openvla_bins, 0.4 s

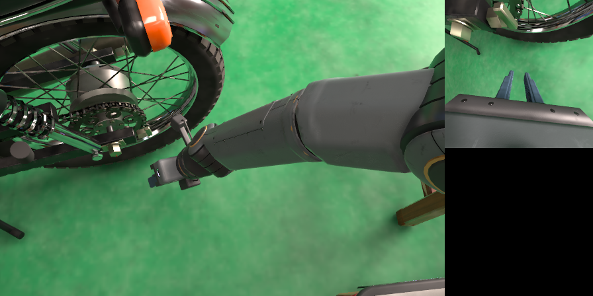R -150 77 837, -51 27 82, 80 -19 56, 30. Camera 988, -4 -39 -92

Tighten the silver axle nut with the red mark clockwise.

121 134 120 173 132 93 60
